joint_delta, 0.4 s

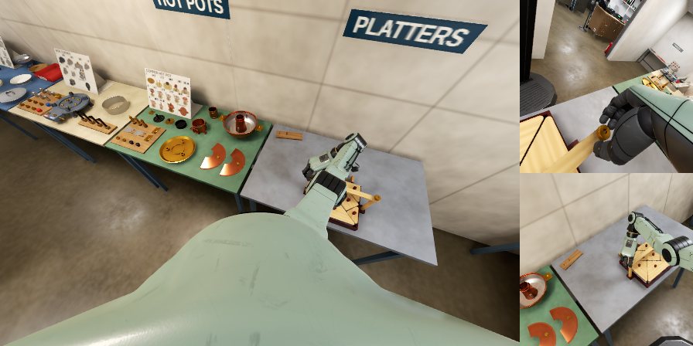R joints 39 50 34 28 -108 -130, 575 -295 1000, 0 0 -100, -8 100 0, 34, tips 20 30 149, 31 83 150, 8 83 150, -13 49 79. Torso joints 826. Base. Camera 99 -1 1792, 54 -1 -84, -1 -100 0

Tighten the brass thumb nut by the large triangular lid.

R499503494498501495485t499509500i499493500m500492500r500500500 B500500500
